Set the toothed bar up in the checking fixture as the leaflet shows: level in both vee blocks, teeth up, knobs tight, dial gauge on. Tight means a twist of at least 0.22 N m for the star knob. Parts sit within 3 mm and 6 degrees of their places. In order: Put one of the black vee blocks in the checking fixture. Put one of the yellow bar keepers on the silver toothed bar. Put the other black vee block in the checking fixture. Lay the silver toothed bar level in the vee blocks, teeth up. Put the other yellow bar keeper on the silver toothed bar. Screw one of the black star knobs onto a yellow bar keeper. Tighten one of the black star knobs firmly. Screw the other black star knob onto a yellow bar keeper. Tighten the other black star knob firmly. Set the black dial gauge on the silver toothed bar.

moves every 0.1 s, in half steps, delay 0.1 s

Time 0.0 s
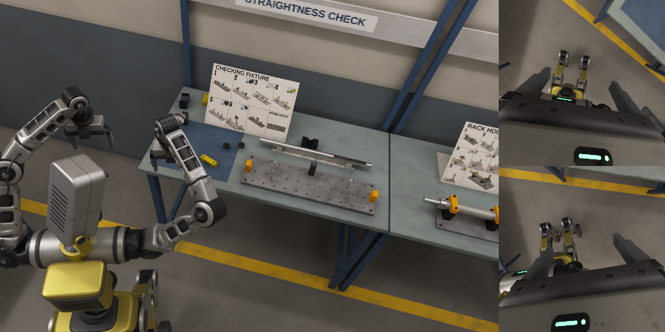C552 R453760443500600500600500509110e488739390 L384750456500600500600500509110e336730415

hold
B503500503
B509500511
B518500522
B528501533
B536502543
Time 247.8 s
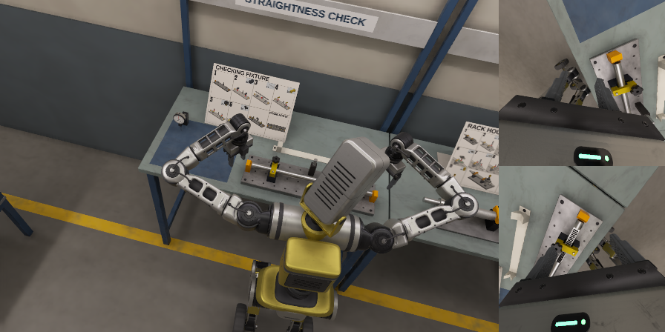C552 R654791468500600500551500414100e697749412 L507792478500600501576500564052e453762437

B494499578
B494499580
B494500582
L499500498500498500500 B494500582
B494499582
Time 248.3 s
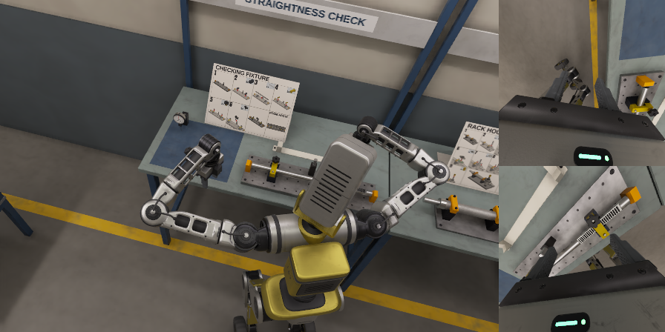C552 R621791486500600499576500436100e678749451 L480792447500600501550500586052e442762386

R500500500 B494499583
B494500583
B494500581
B494499579
B495499577
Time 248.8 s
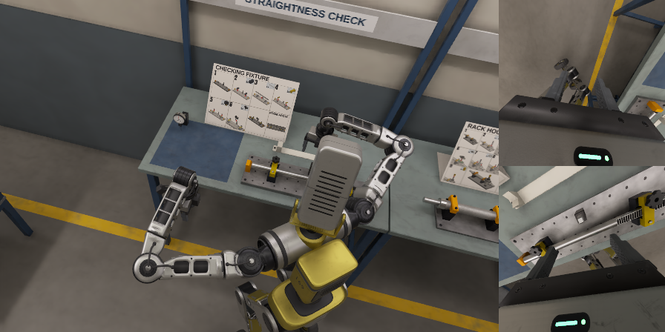C552 R586790493500600500593500463100e652749478 L464792411500600501520499598052e449762341

L501500502 B495500575
B495500573
B495500569
B495500565
B495500561
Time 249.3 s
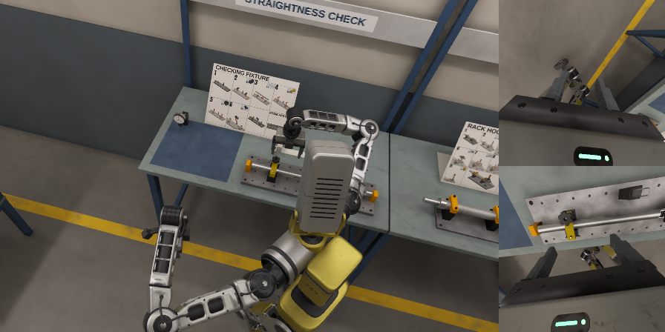C552 R556790490500600500600500490100e624749493 L461792377500600501492499600052e465762306

B496499556
B496499551
R503500501 B496500546
B497500541
L500500500 B498500536
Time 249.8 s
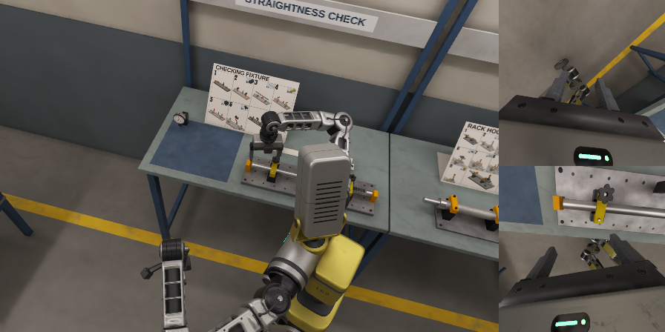C552 R535790482500600500599500510100e602749499 L465792353500600500472499596052e482762285

B498500530
B498500523
L501500502 B499500517
R501500502 L499500503500502500500 B499500511
L499500503 B500500504
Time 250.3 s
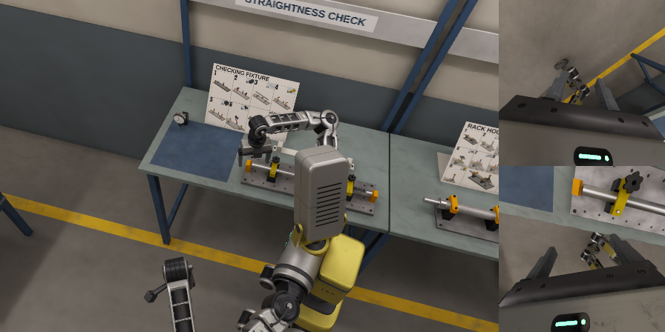C552 R526790477500600500598500520100e592749500 L468792342499600500463499593052e490762277

B507500500
B520500499
B534500500
B546500500
B553500500
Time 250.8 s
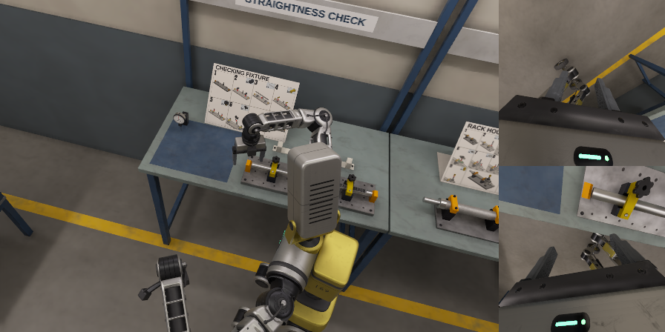C552 R516790482500600500598500520100e580749506 L459792347499600501464499593052e478762283

B557500500
B557500500
B552500499
R502500499 B543500499
B531500500
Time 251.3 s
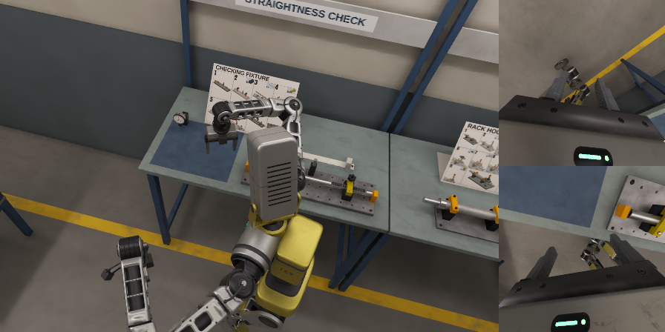C552 R489791495500600500598500520100e554749519 L431792360500600500464500593052e451762296

B517500500
B505500499
B499500495
B499500489
B501500482
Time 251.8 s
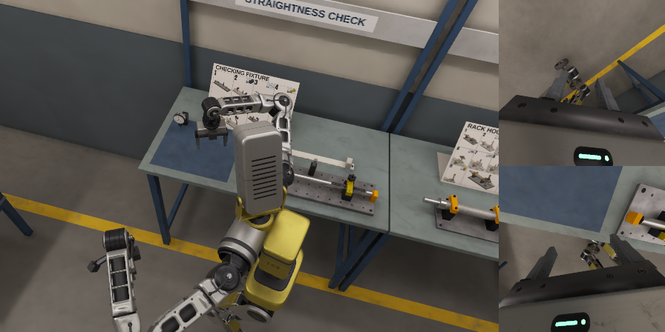C552 R485790498500600500598500519100e552749520 L426792364500600500465499594052e446762300

B502500476
R501500502 B503500470
B503500464
L499500503 B503500459
R500500500500502500500 B503500454
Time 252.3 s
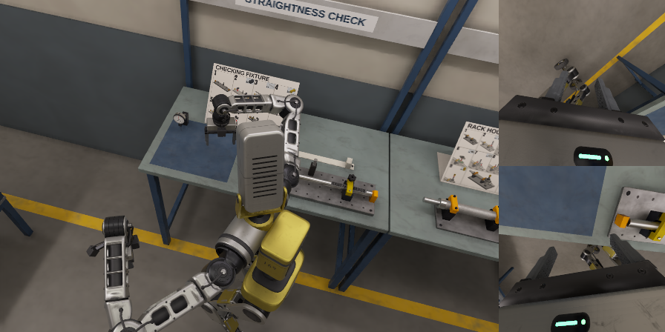C552 R496790504500600500600500508100e567749518 L422792377500600500475499597052e433762312

R502500499 B503500449
B503500443
B504500439
B504500435
B504499432
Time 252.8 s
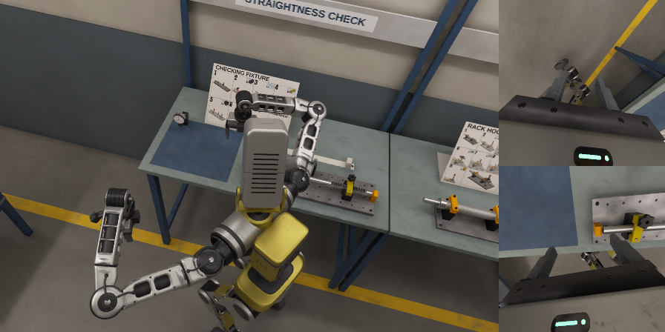C552 R519790511500600500599500485100e592750509 L419792403500600500497500600052e416762338

B504499428
B505500425
B505500422
R500500500 B505500421
B505500419
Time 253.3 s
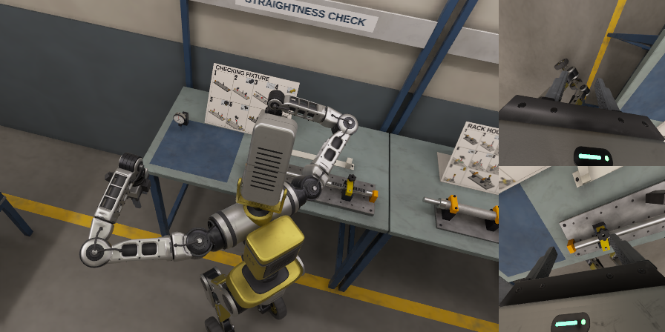C552 R547790513500600500592500461100e616750494 L423792434500600500522500597052e405762369

B505499418
L501500502 B505499417
B505500417
B505500417
B505500418
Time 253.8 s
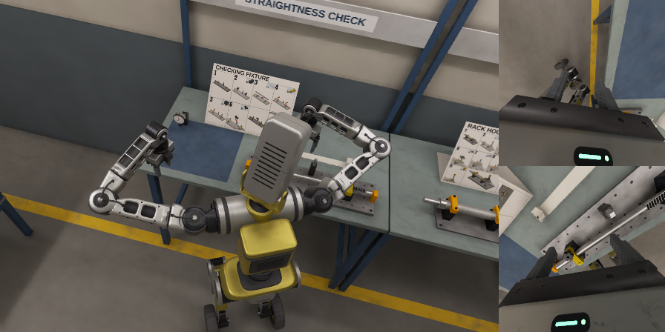C552 R585790503500600500573500431100e645750458 L442792473500600500555500584052e402762422

B505499420
B505499422
L499500498 B504500424
B504500426
B504500429
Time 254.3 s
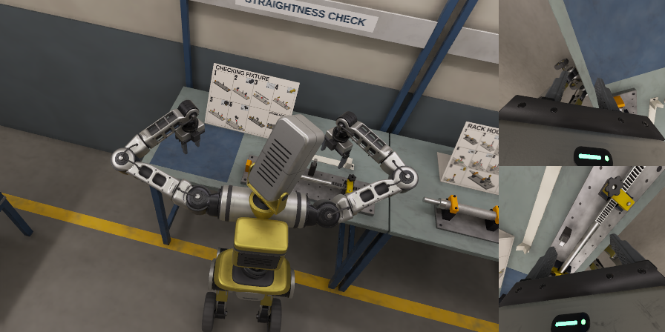C552 R614790485500600500548500412100e657750424 L468792498500600500577500563052e414762462

B504500432
B504500436
B504499441
B504499446
B503500450
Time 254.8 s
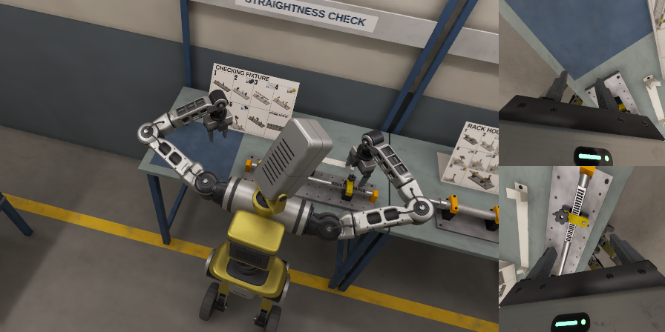C552 R632790464500600500525500403100e659750396 L494792513500600500591500542052e433762490

B502500455
R498500501 B502500461
L498500501 B502500467
L498500501 B502500472
B502500478
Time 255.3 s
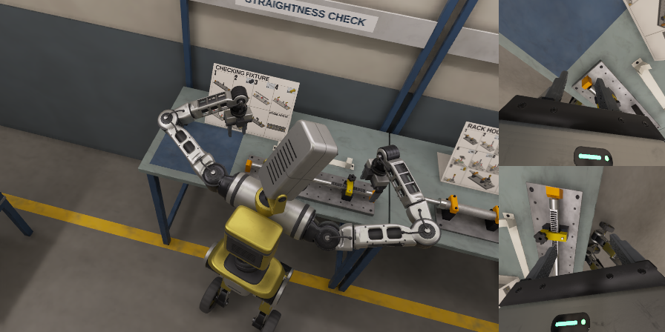C552 R641791449500600500510500400100e657750379 L512792519500600500596500527052e446762505

B501500485
R499500503 B500500491
hold
hold
hold
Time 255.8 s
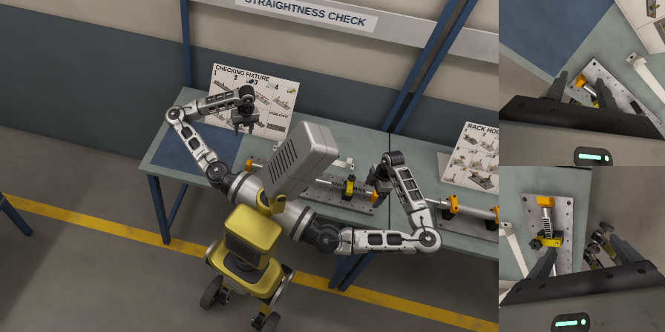C552 R642790445500600500506500400100e656749375 L517792520500600500597499523052e450762507

hold
hold
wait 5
L495500504500494500500
L488500510500488500500
L480500517500480500500
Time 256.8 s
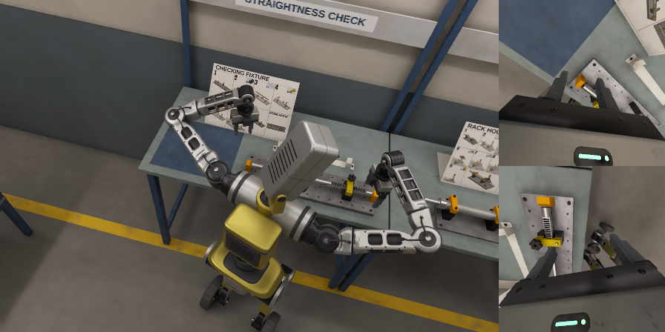C552 R642791445500600500506500400100e656749375 L515792521500600500596499528052e449762507

L473500521500472500500
L469500522500468500500
L470500524500466500500
L470500524500466500500
L468502525500466500500
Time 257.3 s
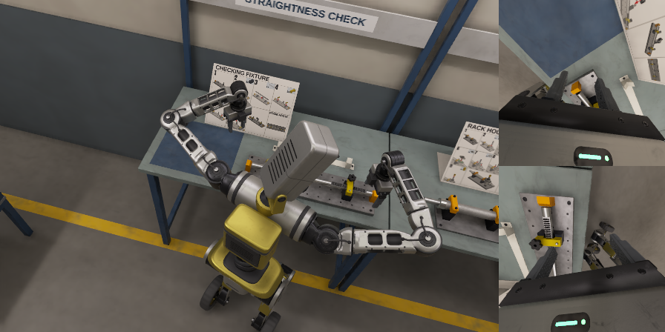C552 R642791445500600500506500400100e656749375 L507792527501600500583499555052e444764504

L468500527500464500500
L468500527501464502500
L468500525501466502500
L468500525500466500500
L468500527500466500500
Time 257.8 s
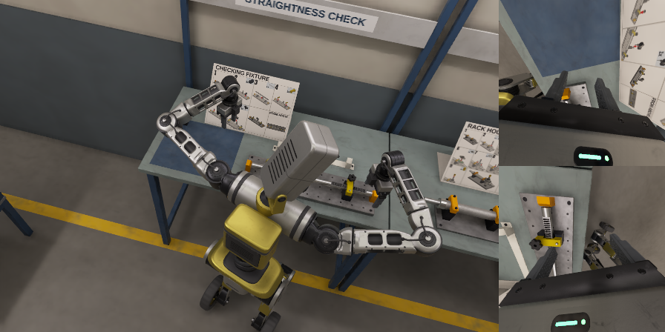C552 R642791445500600500506500400100e656749375 L499792534500600500563500578052e442765501

L468500525500466500500
L468500525500466500500
L467500527501464502500
L468500527501464502500
L468500525500466500500
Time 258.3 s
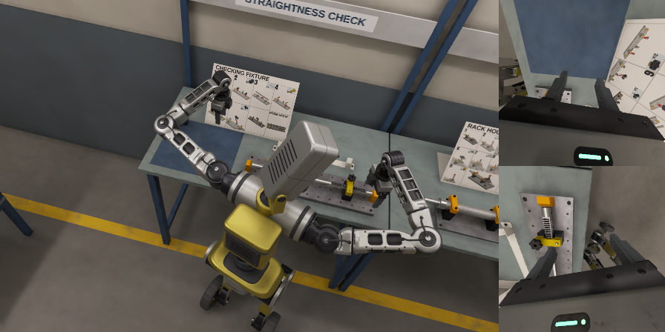C552 R642791445500600500506500400100e656749375 L489792542500600500530500596052e439767499

L468500525500466500500
L468502525500466500500
L468502527500466500500
L468502527502466499500
L468502525503466501500
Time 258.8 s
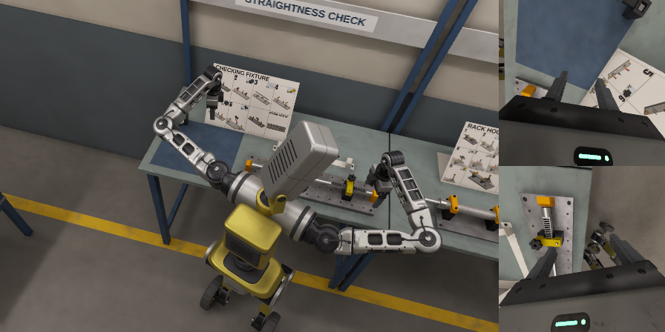C552 R642791445500600500506500400100e656749375 L481792548500600500500500600052e439767498

L465500523501466502500
L466500525500466500500
L468502525500466500500
L466502525500464500500
L466502525500464500500
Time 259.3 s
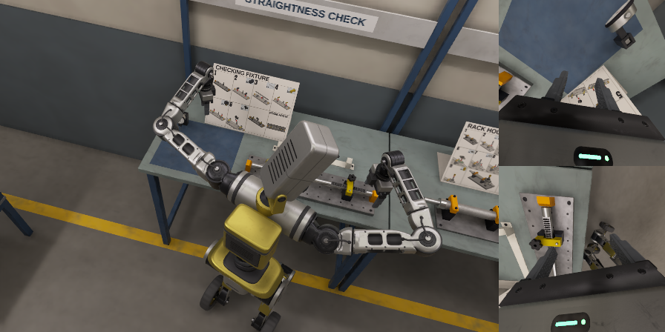C552 R642791445500600500506500400100e656749375 L471793556500600500463500593052e439767498

L466504525501466502500
L468504525501466502500
L468502525502466499500
L468502525502466499500
L466502525501466502500
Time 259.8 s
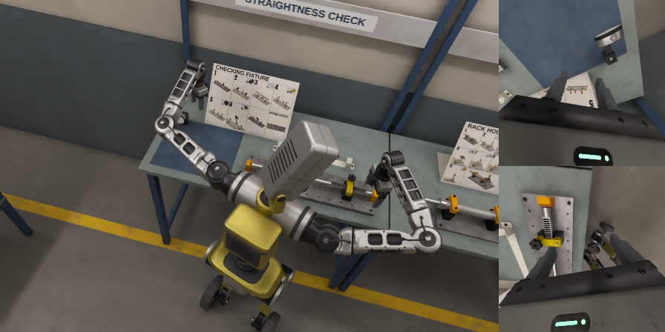C552 R642791445500600500506500400100e656749375 L462793563500600500435500576052e440767500

L466502525501466502500e511486507
L468502525500466500500e508488506
L466500525500466500500
L466504525500466500500
L466504525503466501500
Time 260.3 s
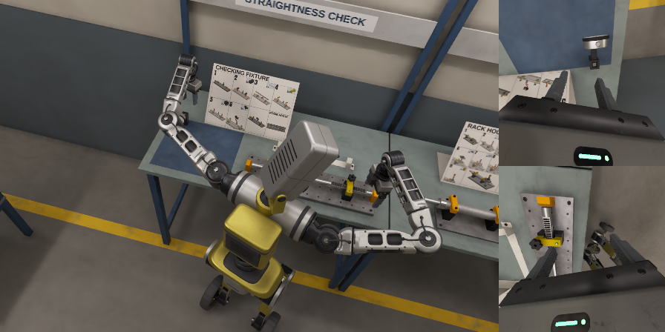C552 R642790445500600500506500400100e656749375 L452794570500600499413500550052e444764503

L469508522501466502500
L475516520500470500500
L483538514500480500500
L489558505501488502500
L494564500500492500500
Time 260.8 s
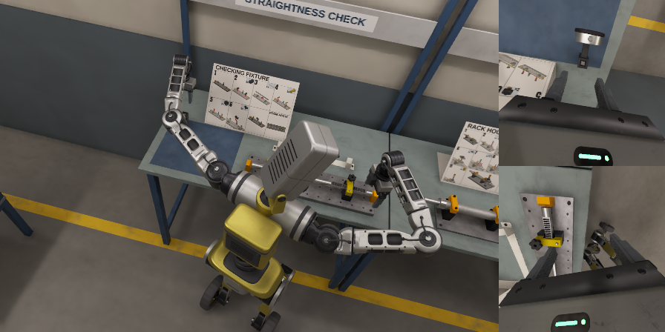C552 R642791445500600500506500400100e656749375 L446802574499600499404500528052e445765505

L499560498502494499500
L501548497
L499534498500498500500
L499518498
hold
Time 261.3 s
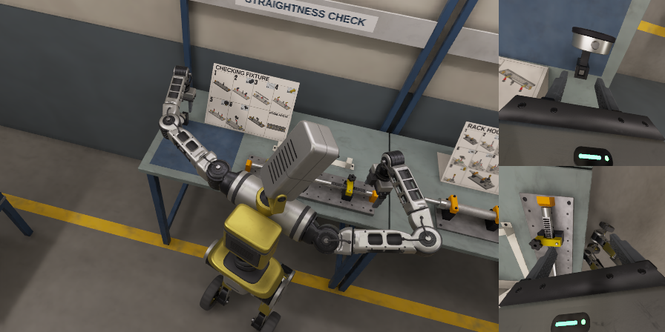C552 R642791445500600500506500400100e656749375 L446814574500600500403500525052e443769502

hold
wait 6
L500504500502500499492
L500512500
L500520500502500499500
L503524501502500499500
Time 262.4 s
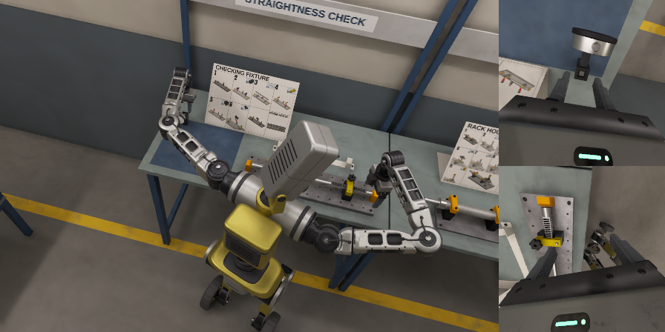C552 R642791445500600500506500400100e656749375 L446816574500600501403500525044e442769502

L501528502
L500530500
L500530500
L501528502502500499500
L501520502
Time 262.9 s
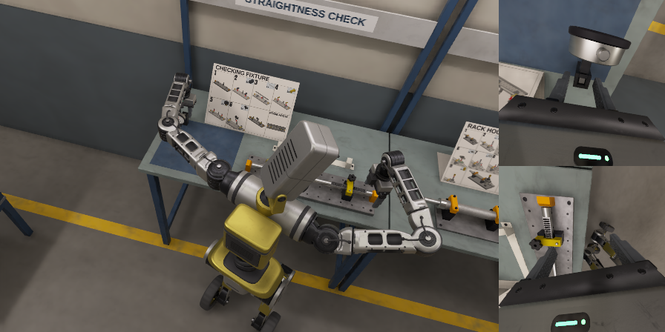C552 R642791445500600500506500400100e656749375 L446824574500600502403500525044e441771501

L500512500
L500506500
hold
hold
hold
hold
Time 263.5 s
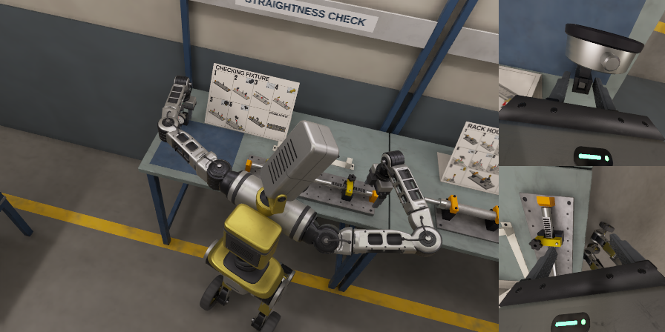C552 R642791445500600500506500400100e656749375 L446826574500600502403500525044e441771501

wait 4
L500500500500500500460
L500500500500500500460
L500500500500500500473
hold
hold
hold
L500500500498500501500
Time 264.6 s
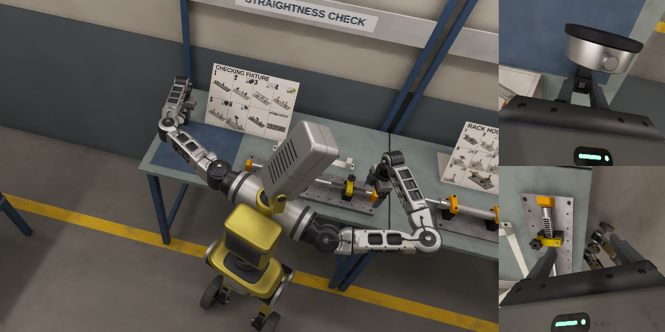C552 R642791445500600500506500400100e656749375 L446826574500600502403500525027e441771501

L500498500496500501500
L500494500496500501500
L502490499
L502488499498500501500
L500486500
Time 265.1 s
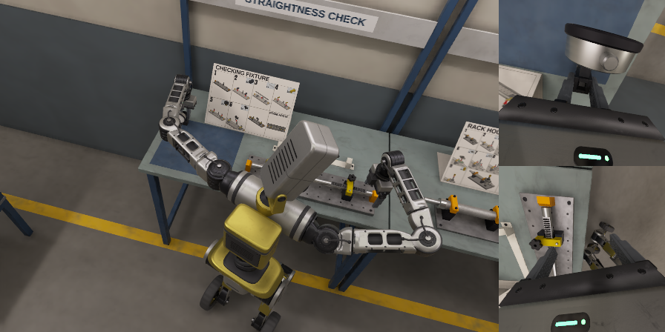C552 R642790445500600500506500400100e656749375 L446825574500600500403500525027e442771502

L500482500
L499478498
L499476498
L500476500
L500476500
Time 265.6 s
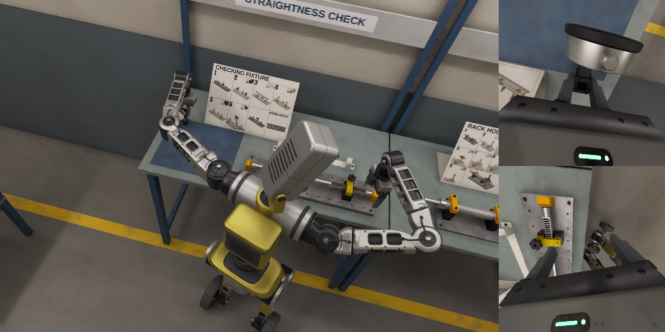C552 R642790445500600500506500400100e656749375 L446819574500600500403500525027e442770502

L500476500
L500480500
L502484499
L502490499
hold
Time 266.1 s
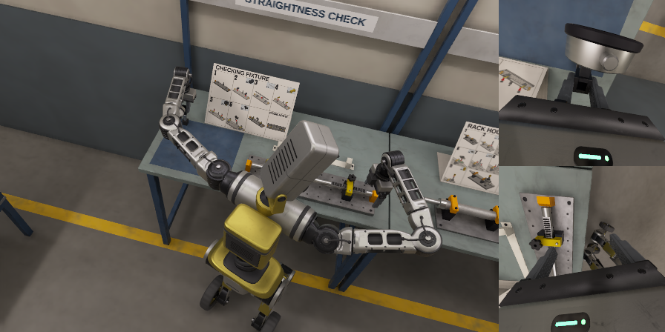C552 R642791445500600500506500400100e656749375 L446814574500600500403500525027e443769503

L500498500
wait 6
L501486496
L503472491
L509456482
L516446476
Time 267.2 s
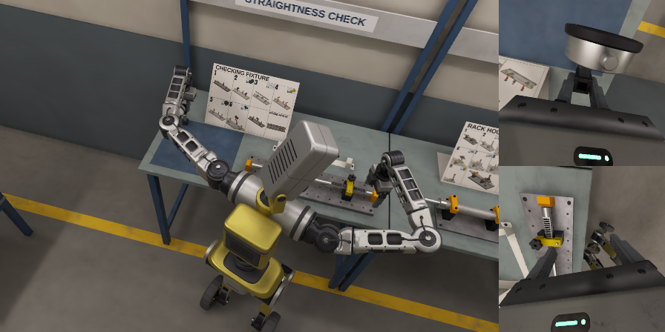C552 R642791445500600500506500400100e656749375 L447810573500600500403500525027e442768502

L530452470
L548466464
L560478458
L567486454
L569488453
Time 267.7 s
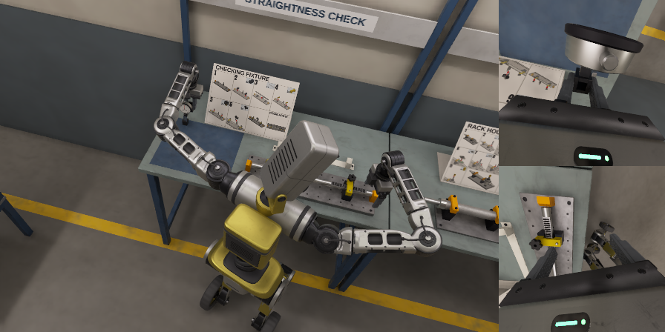C552 R642791445500600500506500400100e656749375 L457801565499600500403499525027e438768498

L570488455
L571488457
L571488457
L571488457
L570488455
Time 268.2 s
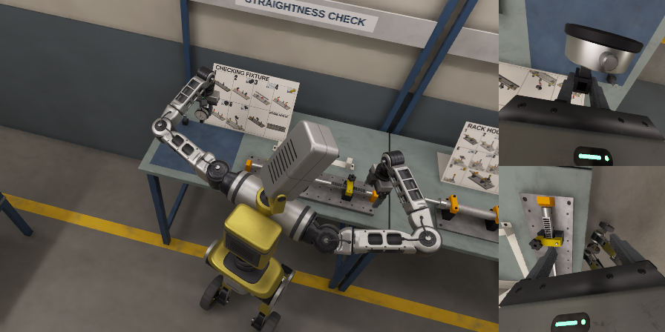C552 R642791445500600500506500400100e656749375 L476797552499600500403499525027e437768497

L570486455
L571486457e517486514
L571488457
L571488457
L570488455
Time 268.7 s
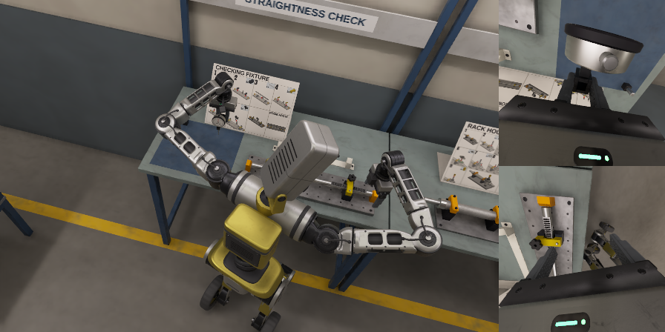C552 R642790445500600500506500400100e656749375 L497794539499600500403499525027e442765502

L570486455
L569488460
L570490464e540480527
L573494467e546474528
L577496470
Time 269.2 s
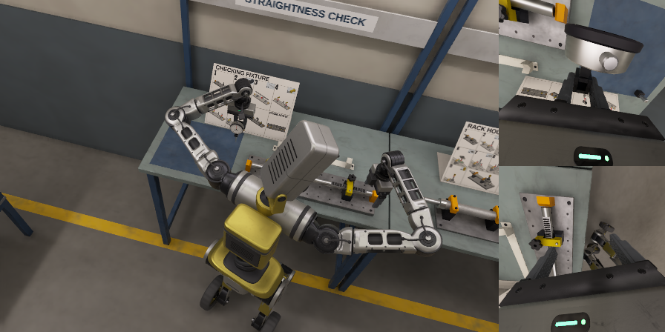C552 R642791445500600500506500400100e656749375 L517791527499600500403499525027e453760510

L579498471
L580500473
L578500474
L576498474
L576498474
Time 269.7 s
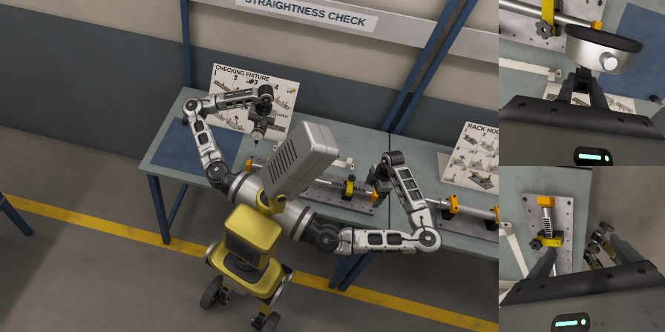C552 R642791445500600500506500400100e656749375 L538791519499600500403499525027e472756517

L578498474
L576498474
L576500474
L578500474e571482501
L578498474
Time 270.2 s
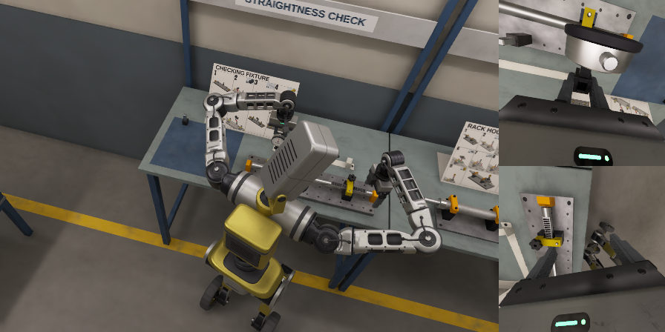C552 R642791445500600500506500400100e656749375 L558791513499600500403499525027e488753520

L578498474
L578500474
L578500474
L577498472
L575500473
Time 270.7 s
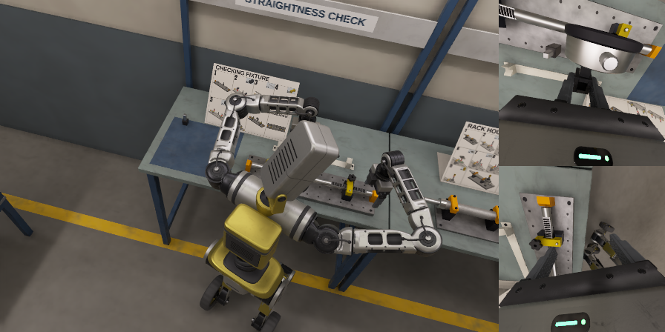C552 R642791445500600500506500400100e656749375 L579791506499600500403499525027e510750517

L570506476
L557520482499500498500
L540532488
L523534493
L510528497
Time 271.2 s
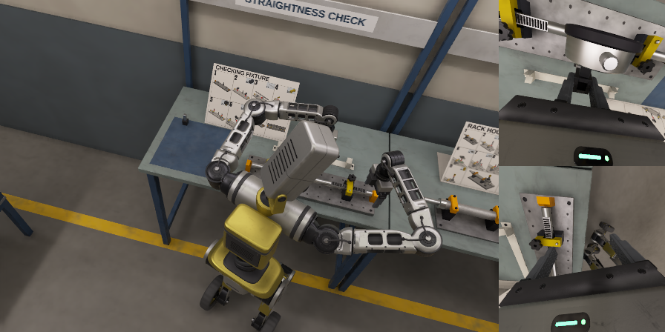C552 R642791445500600500506500400100e656749375 L597796499500600500403500525027e527752511

L502516499
L500504500
hold
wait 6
L497502499
L496504499
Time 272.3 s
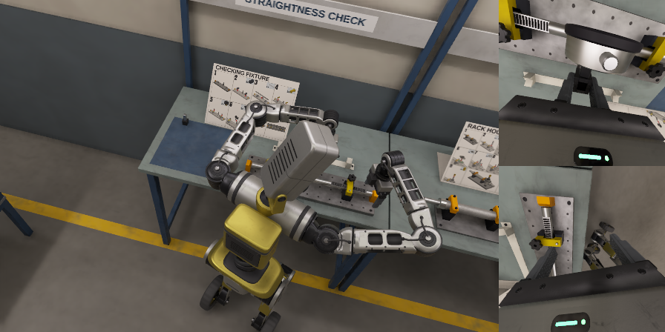C552 R642791445500600500506500400100e656749375 L598799499500600500403500525027e527753511

L497506499
L499506498
L499506498
L500506500
L498506501
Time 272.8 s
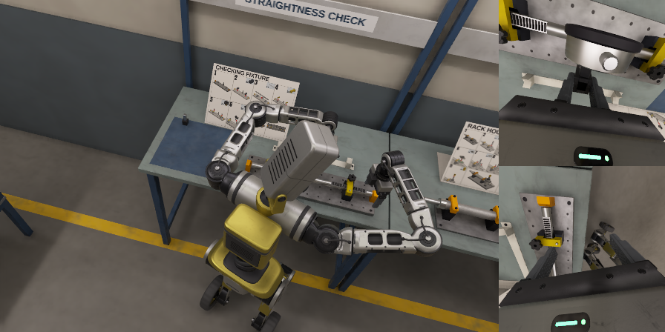C552 R642791445500600500506500400100e656749375 L597801499500600500403500525027e527754512

L498506501
L500504500
L500506500
L500506500
L500504500
